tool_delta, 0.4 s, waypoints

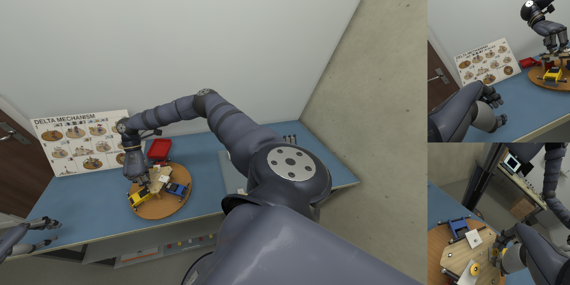R -279 533 310, 0 100 1, 21 1 -98, 15, tips 15 31 125, 24 62 126, 7 61 126, -10 41 66, -21 39 60. L -544 561 120, 27 88 38, 19 34 -92, 20, tips 15 -30 124, 21 -64 126, 4 -64 125, -12 -65 122, -27 -67 110. Base. Head -55 46. Camera 661, 0 72 70, 100 0 0

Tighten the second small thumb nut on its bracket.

R500500501500500545485t502520493i498491497m499490495r500500497l500500497 L501500500500500500499t500500500i500500500m500500500r500499500l500499500 B500500500
